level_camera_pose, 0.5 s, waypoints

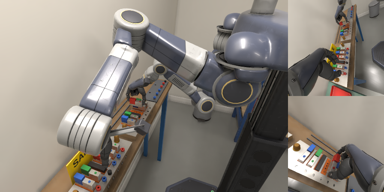R -33 487 745, 0 100 0, -93 0 36, 43, tips 14 7 125, 14 85 125, 6 45 62, -10 43 56, -22 42 51. L -102 402 323, 0 100 0, 24 0 -97, 27, tips 15 -26 124, 24 -67 125, 6 -67 125, -10 -40 66, -21 -39 59. Base. Camera 581, 1 52 85, 100 -2 0
R492622436500600500407500536043t500500500i500500500m500500500r500500500l500500500 L474600331500600500524500403027t500500500i500500500m500500500r500500500l500500500 B500500500

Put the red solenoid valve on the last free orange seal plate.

R492629436500600500407500535027t502533495i504468494l501499500 L475600331500600500523500403027r500500499
